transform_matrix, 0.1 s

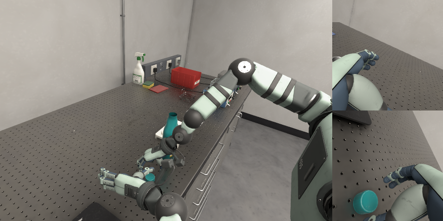R 548 18 59, 1 -1 -100, 87 50 0, 64, tips 13 1 104, 20 77 106, 5 78 105, -8 34 55. L 540 161 192, 61 -72 -33, -77 -64 -1, 81, tips 12 31 89, 18 -110 89, 3 -111 91, -11 -111 88. Camera 263 469 620, 42 -77 -48, -85 -52 9
right matrix: -0.499 0.866 0.011 0.548 0.866 0.499 -0.012 0.018 -0.016 0.003 -1.000 0.059; gripper: 0.064; thumb: 0.013 0.001 0.104; index: 0.020 0.077 0.106; middle: 0.005 0.078 0.105; ring: -0.008 0.034 0.055
left matrix: 0.211 -0.765 0.608 0.540 -0.260 -0.644 -0.720 0.161 0.942 -0.007 -0.335 0.192; gripper: 0.081; thumb: 0.012 0.031 0.089; index: 0.018 -0.110 0.089; middle: 0.003 -0.111 0.091; ring: -0.011 -0.111 0.088

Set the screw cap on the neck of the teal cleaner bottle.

right matrix: -0.499 0.866 0.011 0.548 0.866 0.499 -0.013 0.019 -0.016 0.003 -1.000 0.056; gripper: 0.062; thumb: 0.013 0.003 0.104; index: 0.020 0.076 0.106; middle: 0.005 0.076 0.105
left thumb: 0.012 0.032 0.089
